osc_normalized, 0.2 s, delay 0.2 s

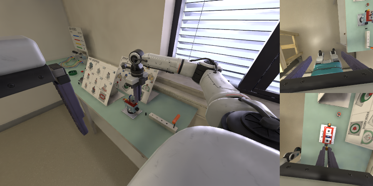R 463 -446 140, 0 0 -100, -1 -100 0, 11. L 304 -25 363, 0 0 -100, 0 -100 0, 128. Base. Head -50 35. Camera 127 -67 544, 53 -63 -57, -77 -64 0

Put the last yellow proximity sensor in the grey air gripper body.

[0.001, 0.000, -0.073, 0.000, 0.000, 0.000, 0.89, 0.000, 0.000, 0.000, 0.000, 0.000, 0.000, -1.00, 0.000, 0.000, 0.000, 0.000, 0.000]
